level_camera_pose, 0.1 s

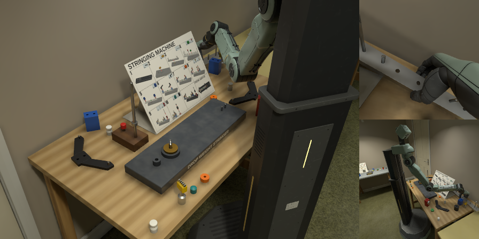R 71 875 1649, -8 99 -7, -71 0 71, 50, tips 19 20 149, 31 89 150, 8 89 150, -13 51 68. Base. Camera 895, 0 59 81, 100 -1 0
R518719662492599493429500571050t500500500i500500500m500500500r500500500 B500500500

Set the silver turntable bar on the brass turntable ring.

R518716663492599493429499571035t503537491i498480496m499482494r500501500
